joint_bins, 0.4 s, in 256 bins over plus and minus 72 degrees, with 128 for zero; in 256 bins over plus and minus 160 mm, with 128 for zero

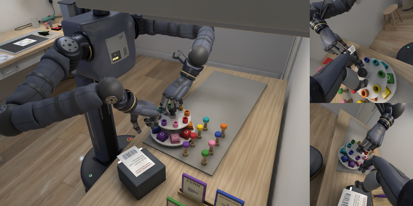R joints 52 70 -43 117 100 -72 -27, 444 -245 948, 0 0 -100, 38 93 0, 32, tips 15 23 124, 24 70 125, 7 71 125, -10 40 66, -21 39 59. L joints 87 15 -86 87 111 -64 -42, 459 -91 934, 0 0 -100, 33 94 0, 42, tips 15 -19 124, 24 -75 126, 6 -75 126, -10 -40 66, -22 -39 60. Torso joints 629. Base. Camera 838 -716 1479, -49 66 -58, 82 57 -4

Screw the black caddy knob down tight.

127 128 128 128 128 128 128 86 128 128 128 128 128 128 128 128 128 128 128 128 128 128 128 142 135 111 154 85 153 222 111 128 128 128 128 128 128 128 128 128 128 128 128 128 128 128 129 128 128 128
